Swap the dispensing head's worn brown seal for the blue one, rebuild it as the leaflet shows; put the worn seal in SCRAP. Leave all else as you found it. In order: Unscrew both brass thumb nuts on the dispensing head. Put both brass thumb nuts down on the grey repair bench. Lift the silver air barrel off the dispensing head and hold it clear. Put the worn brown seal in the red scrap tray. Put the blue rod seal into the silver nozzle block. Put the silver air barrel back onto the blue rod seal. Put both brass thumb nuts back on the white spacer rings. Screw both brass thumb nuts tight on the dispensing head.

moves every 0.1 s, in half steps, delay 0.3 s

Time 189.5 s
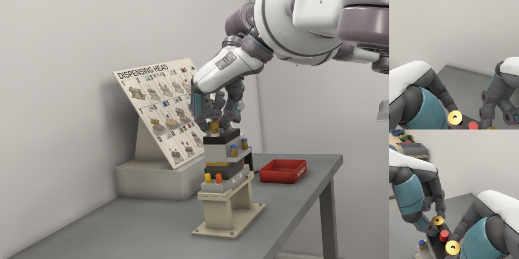C511 R512546514510592462403500474010t521536653i523578655m509555592e634527580 L505548497490591539597500526009t521463653i523421655m508446592e552500367

R507498498502570501500m500500496 L493498502503572499500m500500496
R508500497502570501500m500500496 L493498502503570499500m500500496
R506500496502570501500 L493498502503568499500e493526502
R504500495502568501500t501508498m500500496 L494498504504568500500m500500496
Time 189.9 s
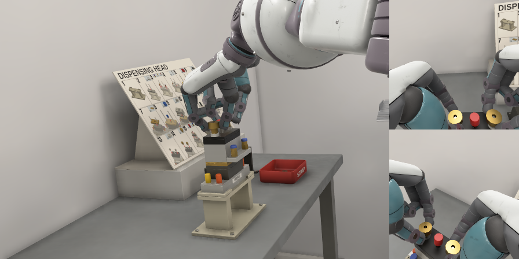C511 R512546514491591461403500522008t521537653i524578655m509554587e642519587 L505548496509592538598499478007t522461652i523421655m509446586e555507357

R504500495502568501500i501492498m500500496 L494500504503568499500
R504498495503570499500t501507498i501493498e457460443 L496498505503570499500
R502498494503572499500m500501498 L497500507501572498500m500498498
R503498493503568499500 L498500506501568498500
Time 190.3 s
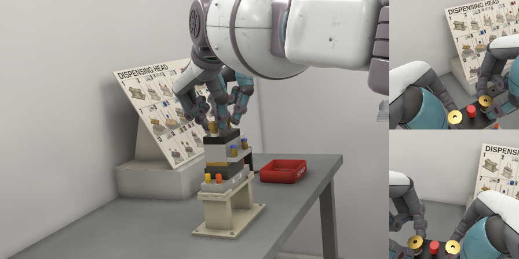C511 R513546514472591469425499566008t521537653i524577655m509554582e640510583 L505548497527592529575499434007t521461652i523421655m509446582e553510357

R502498494503544499500t502510498i501493498m500501499e464480448 L499498504503544499500
R501498498503518499500i501492498 L501498503
L502498501500502500500
hold
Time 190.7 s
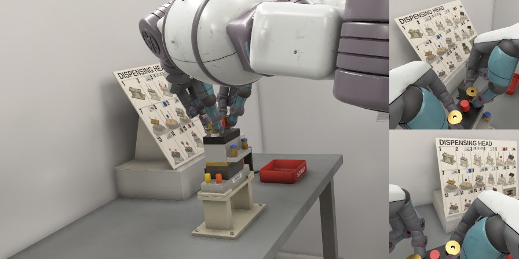C511 R513546513460591486466500594009t521537653i524577655m509555579e630505571 L504548497538591513533499406008t521461652i523421655m509444578e548512369

Rt502507498i501494498 Lt500495499i501507498
Rt500502499i500498499 Lt500498500i500502500
R500498500501494498500t500499500i500501500 L503500499500494500500t500501500i500499500
R499498504501468498500 L501500496500468500500
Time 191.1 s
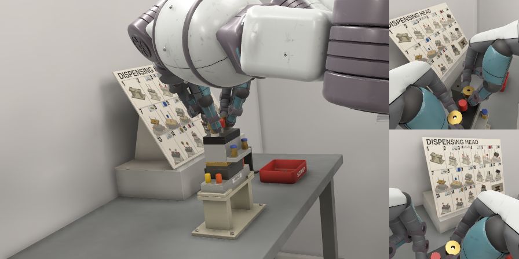C511 R513546513460591490474499596009t521537653i523577655m509556578e629503568 L504548497540591511526500404008t521461653i523421655m509444578e547513371

R498500506501442498500t500499500i500501500 L502500494500442500500i500499500e526494442
R499500508500430500500i500501500e553526569 L507498494500428500500t500501500i500499500
R499498508497428501500t500497500i499503500e550532566 L508498495499428502500t500503500i499497500
R497500507497430501500t500495500i499506500m500499504e544522553 L507498494499432502500t500505500i499495500
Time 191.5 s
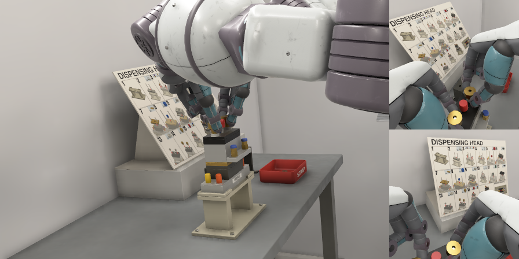C511 R513546513462592487465499594011t521535653i523579655m509556578e630504570 L504548497539591514535499406010t521463653i523420655m509444578e548512368

R494502504498432499500m500500507e536522541 L504500495499432502500i499496499e516490476
R493498502497432501500t501498500m500500507 L504500495499432502500m500501502
R492502503496430500500m500500505 L506502496499432502500i500500499m500501507
R494500504496430500500t501502500m499499508e498548510 L506498500499432502500i500498501m500502512
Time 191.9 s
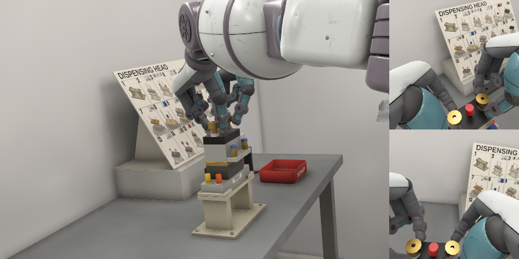C511 R513546514474592471424499565016t521532653i523582655m509555579e639509582 L505548497527591530576499435015t521466653i523416655m509444578e554509357

R492500503498430499500t500506500i500496500 L506500502499430502500t501497501i500502501m500501512e485486533
R491498501498430499500t500509500i501492500 L506500500499428502500t501493501i501506501
R491500496496428499500t500505500i501495500 L506502500499428502500t500496500i501510500e477470566
R494502498496444500500t500501500 L504498501497444501500t500496500i501507500
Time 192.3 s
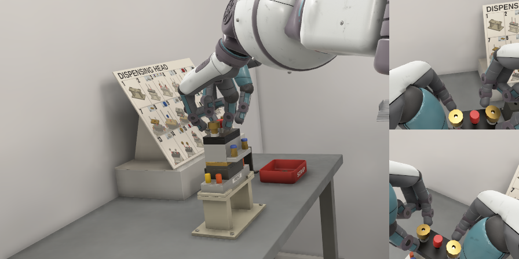C511 R512546514492592462402500521019t521531653i522585655m509554588e642517586 L505548496510591539598499479018t521468653i522414654m509446585e555506357

R498502499497472501500t500503499i500497499 L501500503497472501500t500497499i500503499
R502500501500510500500t500507498i500494498m501500497 L499498502497508501500t501494498i501505498m500500497
R504498500500544500500t501509498i501492498m501499496 L496498499497542501500t501490497i501508497m500501496
R506498500500564500500t501508498m500500496 L494498498500564500500
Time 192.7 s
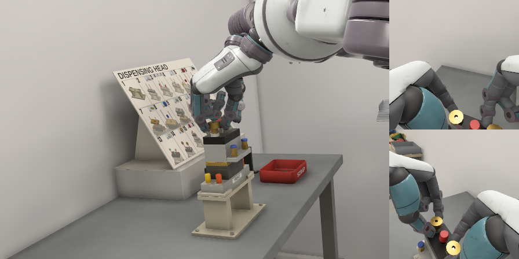C511 R512546514510592462404500474011t522535654i524580655m508554593e635526581 L506548496490591540596499526009t521463653i523420655m509446593e551501367

R509498499499570502500t501509498i501492498m500500496 L494498498500570500500t501492498m500500496e517540444
R507498498501570503500m500500496e522464515 L492498499502572501500m500500496
R507498498502570501500m500500496 L493498502503572499500m500500496
R507498498502570501500m500500496 L493498502503570499500i501509498m500500496
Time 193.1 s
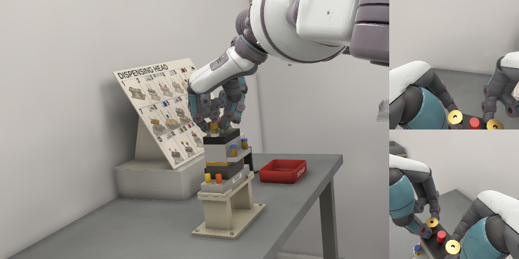C511 R512546514501592460400500497008t521537653i524578654m509554589e639522585 L505548497499592539600499504007t521461653i523421654m509447589e553504362

R506498496502568501500 L493498502503568499500
R506498496502568501500t502509498m500500496 L494498504504566500500m500500496e489520511
R504498495502568501500 L494498504503568499500
R504498495502570501500e455462443 L494498504503570499500
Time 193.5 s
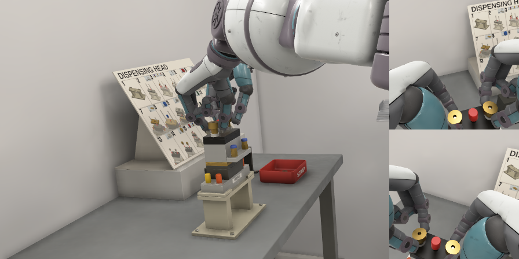C511 R513546514481591464411500546008t521537653i523578654m509554584e642514586 L505548497519592534589499454007t521461652i523421654m509446584e555509356

R504498495503572499500m500502498e450456430 L497498507501572498500m500499498
R502498494503568499500t502507499i501494499m500501499e448456423 L498498506501568498500t501495499i501507498m500499499
R501496496503544499500t500502500i500498500 L500500504501542498500t500498500i500502500
R500498500503512497500t501500500i500501500m500499501 L501500503500510500500t501500500i500499500m500501501
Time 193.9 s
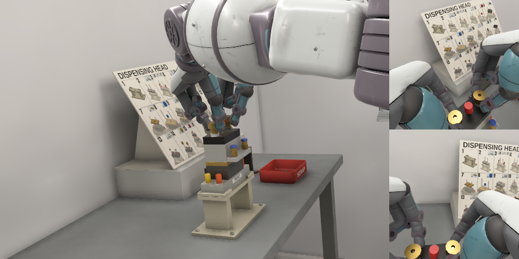C511 R513546513465591477444500583008t520537653i523578654m509554580e636507578 L504548497534592522556499417007t521461653i523421655m509446581e551512362

R500498504503474497500t502500500m500499501e516502521 L503498499500472500500t500501500
R498500506501442498500t502499500i500501500 L504500495500442500500i500499500
R497500507499428497500i500501500e553524569 L505498493500428500500t500501500e532496433
R499502508498428499500t500497500i499503500e551530564 L507498494500428500500t500503500i499497500
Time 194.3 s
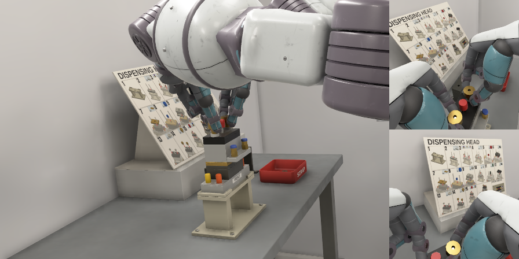C511 R513546513460591489472499596010t519536653i523579655m509555579e629502568 L504548497539591511528500404008t521462653i523420655m509446580e547513370

R495500507498430499500t500495500i499505500m500500503e545520551 L504500495502432501500t500505500i499495499m500500504
R494502504498432499500m500500507e538524542 L506502496499432502500t500505500i499495499m500500508
R495498502497432501500t501498500i500503500m500500508 L506502496499432502500i500498500m500500508
R494500504497430501500 L507500498499432502500m499499507
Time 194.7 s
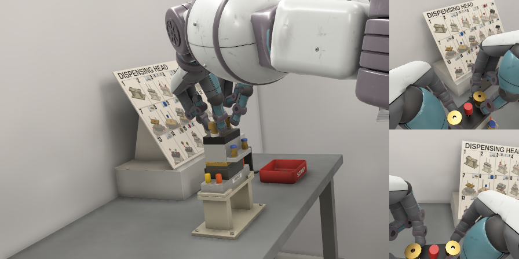C511 R513546514470592474433499574013t521534654i523580655m509554580e638506580 L505547497531591527568498426011t521464653i523418655m509446580e552512359

R492500503498430499500t501503500i500499500m500500506 L507500498499432502500t500499500i500499500m499499505e495482518
R492502503496430499500t500506500i500496500m500500505 L506500500499430502500t500496500i500502500e486488531
R492502499496430499500t500507500i500493500 L504500500499430502500t500493500i500506500e480484548
R493500497498430499500t500506500i500495500 L506500502497430501500t500496500i501509500
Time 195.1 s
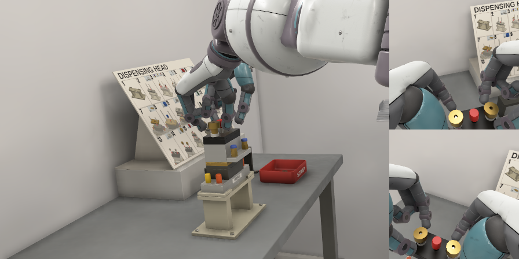C511 R513546513486592464406499533019t521531653i523585655m509554588e643513586 L505548496515591538594498467018t521468653i523414655m509447589e555508356

R494500498498444499500t500501500i500499500 L506498502497444501500t500497500i500505500
R496500499498470499500t500504499i500497499m500500499e475532476 L504498501497470503500t500501500i500502500m500500501
R500502500498504499500t500508497i501494498m500500496 L500500500497504501500t501498499i500502499m501500500
R504500500500540500500t500510497i501492498 L496500499498540499500t501494498i501506498m500500497e510526463
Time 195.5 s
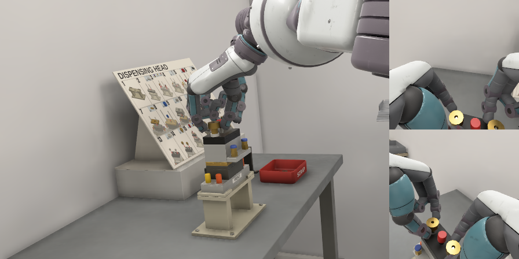C511 R512546514506592462401500484011t521536654i523580655m509554593e637523583 L505548496495591541599499517011t521463653i523419655m508446592e552504364

R506500500499562502500m500500496 L494500498500562500500t501492498i501508498m500501496
R507500498499570502500t501510498i501492498m500500496 L494498498502570501500m500500496
R507500498499570502500t503510498m500500496 L494498500502570501500m500500496
R507500498502570501500m500500496 L491500501503570499500i501508498m500500496
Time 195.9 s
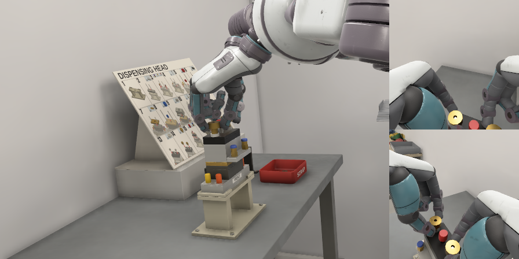C511 R512546514507592461401500483009t521537653i523579654m509554589e636526582 L505548497494592539599499517009t521462652i523421654m509446592e551504365

R505500498502570501500 L493500502503570499500i501509498m500500496e501528487
R504500495502568501500t504509498m500500496 L493498502503570499500m500500496
R504500495502568501500 L492498503503568499500m500500496
R504500495502570501500t505509498m500500497 L494498504503568499500
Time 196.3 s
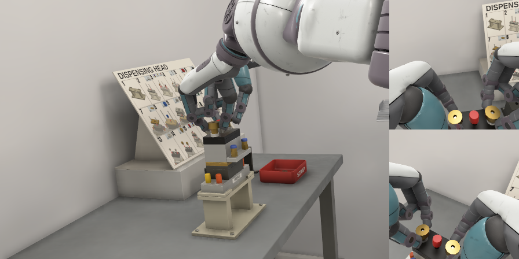C511 R513546514486591462406500533008t519538653i523578654m509554585e642516587 L505548497514592537594499467007t521461652i523420655m509446586e554509356

R504500495503570499500m500501498 L496500505503570499500m500499497
R502500494503572499500e447468431 L497500507503572499500e470516557
R500500494503570499500t504507499i500495499m500501499 L497500507503568499500t500495499i501507498e469514565
R500498494503548499500t502503500i500498500 L500500504501546498500t500498500i500503500m500500501e477512549
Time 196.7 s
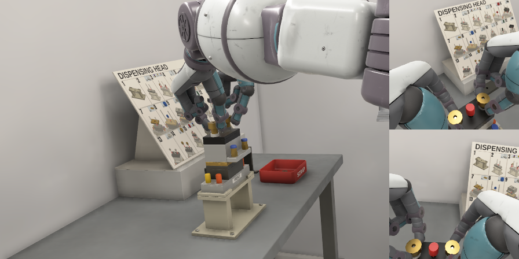C511 R513546514469591472433500574008t519538653i524577654m509554581e638508581 L505548497530592526567499426008t522461652i523421655m509446581e552512359

R499500497503516497500t501500500i500501500m500499501 L501500503500514500500t500501500i500499500m500501501
R499500504503476497500t500499500 L503500499500476500500m500501501
R500502506501444498500i500501500 L504500495500444500500i500499500
R499500508501430498500t501499500i500501500e551528569 L505500493500430500500t500501500i500499500
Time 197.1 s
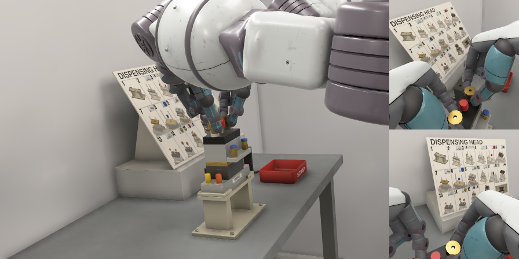C511 R513546513460591488472500596009t518537653i523578655m509556579e629503569 L504548497539591511528500404009t522462653i523420655m509445580e547515370

R497500507500428500500t500498500i499503500e549530561 L507498494500428500500t500503500i500497500
R495500507498430499500t501495500i500505500m500500503e545520551 L507498494500430500500t500504500i500496500e517492472
R495502507498432499500t502495500i500505500m500500507e537522544 L504502495499432502500m500500502e516490474
R494498504497432501500t502497500i500503500m500500508e528532534 L505500498501432503500t500502500i499499500m500500503
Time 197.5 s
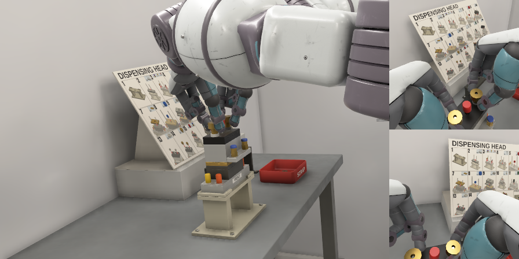C511 R513546513466592479444499583011t519535653i523579655m509554580e635506577 L504548497534591522557499418010t522463653i523419655m509446581e551513362

R494500504496430500500m499500508 L507498498501432503500t500502501m500500507
R493500502496430499500i499501500 L507500498499430502500m500500508
R490500503498430499500t501505500i500498500m500500504 L506500500499430502500t500497501i501504500m500499508e485488533
R491500501498430499500t500506500i500494500 L506500500499430502500t500495500i501506500m500499505
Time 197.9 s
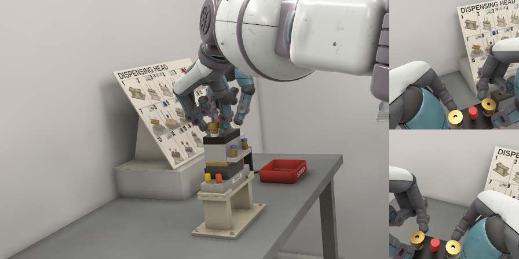C511 R513546514481592466411499546019t521530653i523584655m509554587e642511585 L505548496520591536589498455016t522467653i523415655m509446582e554511355

R492500499498430499500t500505500i501491500 L506502500497430501500t500494500i501506500
R494500498497440501500t500504500i500496500e460538464 L506498502497442501500t500498499i500502499e481470561
R497500497497468501500t500501500i500501500 L503498503497468501500t500496499i500504499m500500499
R501500498498502499500t500504499i500498499m500500498 L500500500497500501500t501493498i501507498m500501496
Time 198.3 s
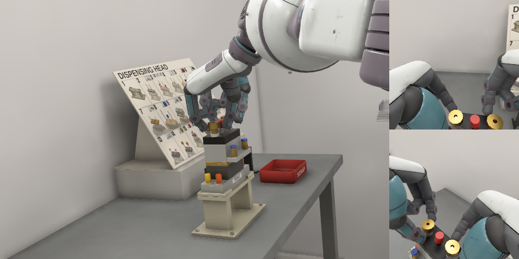C511 R512546514501592461400500498014t521534653i523583655m509554592e639521585 L506548496500591541600499503013t522465654i523418655m509446592e552508361

R504498500500538500500t501508498i501494498m500499496 L496498499499536502500t501492498i501508498
R506498500500560500500t501505499i501496499 L494498498499560502500t501491498i501509498m500500496
R509498499499568502500t501506499i500495499m500500496e540440530 L494498498500570500500m500500496
R508500497499570502500t503507498i501494498m500500496e527460519 L493500502503572499500t499492498m500500496
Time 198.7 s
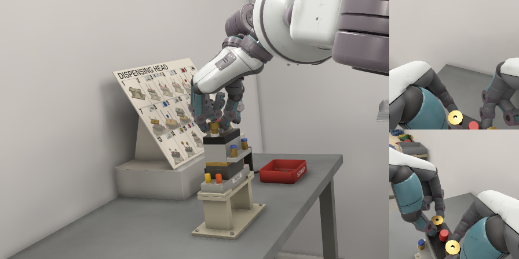C511 R512546514510592462404500474010t521536653i523579655m509554592e635526581 L506548496490592539596499527009t521463653i523420655m509446591e550504368

R508500497501572503500m500500496e507476503 L493500502503572499500m500500496
R506502496502574501500m500500496 L493500502503572499500m500500496
R504498495502572501500t504508499i501493499m500500496e484454475 L492498503503572499500e496518499
R505500493502572501500m500500496 L494498504504570500500m500500496
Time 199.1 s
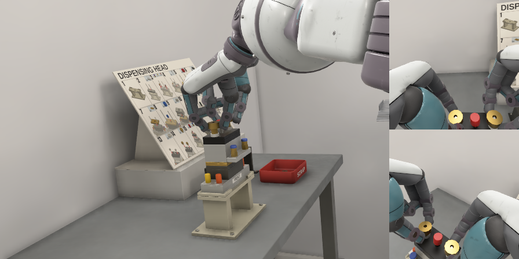C511 R513546514492592461402499520008t519538653i523578654m509554587e642517587 L505548496509592538598499480007t522461653i523420655m509446586e553510358

R504498495502572501500m500500497e463458452 L494500504503570499500
R502500494502572501500 L496500505503570499500
R503500493503572499500t506508498i500493498m500501498e449464431 L495500507501572498500t498495499i501508498m500498499
R501500492503568499500e450454423 L497500507501570498500t497496499i501507498
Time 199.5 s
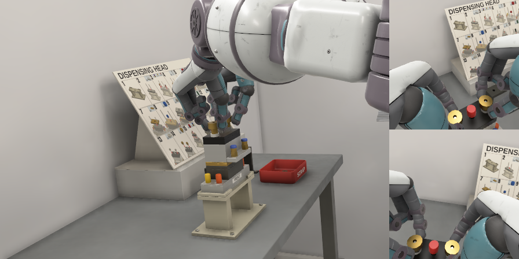C511 R513546514472591469425499566007t519538653i524578654m509554582e640511583 L505548497527592529575499434007t523461653i523421655m509446581e553514358

R498500493503544499500e466460442 L500500506501546498500t497497499i501506498
R497500497503518499500m500501499 Li501504499m500500501
L499500497500502500500i501504499m500501502
R498500499503502499500 Lt499497499
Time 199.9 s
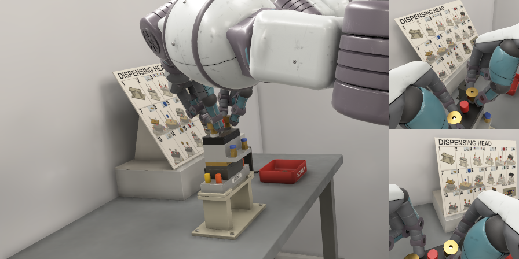C511 R514546513460591486466500594006t518539652i524577654m509554579e631503571 L504547498538591513534499406009t522462653i523421655m509444579e547515369

Lt499499499i500503499m500501502
Rt508507499 Lm500500502
R496500499 Lt499498499i500505499
Lt500497500i501506499
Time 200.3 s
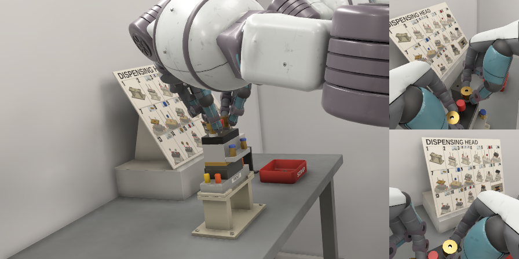C511 R514546513460591490473499596006t518539652i524577654m509555578e629500568 L505547497539591510526500404008t521461653i524421654m509445580e546516371

Rt506505499i501496499 Li501505499m500500499
R497500497t502502500i500499500 L500500496t500499500i500501500
R496500494501494498500t500499500i500501500 L500500494500494500500t500501500i500499500m500501500
R494500498499468497500 L501500492500468500500m500500501
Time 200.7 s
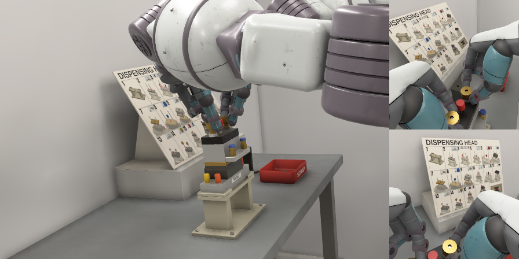C511 R514546513460591490474499596006t519539652i524577654m509555578e629500567 L504547497540591510526500404008t521461653i523421654m509445582e546516371

R495502502499442497500t501499500 L502500490500442500500t500502500i500499500e529498436
R497502507498430499500t501499500i500500499e550530570 L504498491500428500500e531498435
R496500505498428499500t501498500i500502500e549532563 L505498493500428500500t499503499i499499499
R494500504498428499500t501494500i499505500m500499504e546524554 L506498496501430503500t500503500i499499499
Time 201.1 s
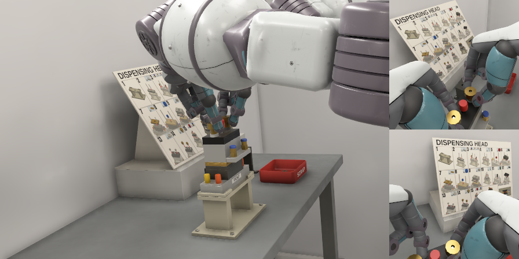C511 R513546513463592485460499591010t518537653i523579655m509555578e631501570 L504548496538591516541499409010t522462653i523418655m509445582e548515368

R494502504497428501500t502495500i499506500m500499507e539526545 L507500494499430502500t500502500
R494500504497430501500i499503500m500501509 L508498497499430502500
R493500506497430501500t502499500m500500508 L507498498499430502500
R492500503498430499500t502501500i500501500m499500508 L506500500499432502500t500501501i499498501m500501507
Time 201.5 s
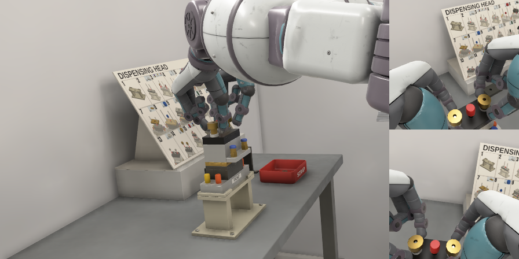C511 R513546513476592469420499560015t519533653i523583654m509555581e640506582 L505548496525591532580499441014t521465652i523416654m509445582e553514357

R490500503498430499500t501504500i500498500e484556496 L506500500499432502500t500498501i500498501m499501511e485484533
R490500498496430499500t501508500i501494500e469554480 L508500501499430502500t500496500i500498500
R490500498496430499500t500508501i501490501e459558467 L508502501497430501500t500495500
R494500498497446501500t500501500i500498500m500500499e458554465 L506500502497446501500t500498499i500505499m500499500
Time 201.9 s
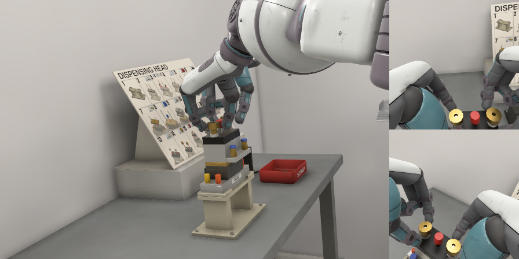C511 R513546513494592462401500514018t521532653i522586654m509554591e642515586 L505547496507591540599499486015t521466653i522414655m509446586e554509356

R497500501497474501500t500504499i500497499m500500497 L503500503497474501500t500501500i500501500m500499500
R500500500500508500500t500507497i501495497m500499496 L497496501499508502500t500499500i500504500
R506502500500542500500m500500496 L497500497498542499500i500503500m500500501
R506498500500564500500t500509498i501493498m500500496e545454539 L493498495500564500500i500504500e519538443
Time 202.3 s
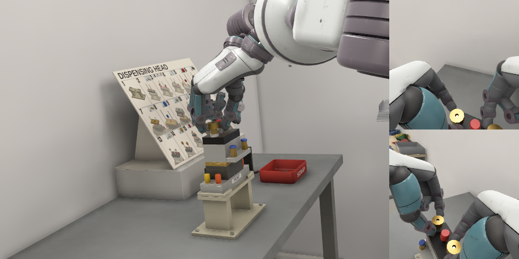C511 R512546513511592462404499472010t522537653i523580655m508555592e634526581 L506548496489591539596499528011t521462653i523415654m508446592e550505366

R508500501499570502500t501508499m500500496 L493498497500570500500t500501500i499500500e519540445
R507500498501570503500t503507499m500500496e526456516 L492500499502572501500t500498499i500503499m500500499e516532459
R507500498502572501500m500500496 L492498503503574499500t501494498i501506498m500501496e511522472
R505502498500574500500m500500496 L492498503503572499500t501491498i502509498
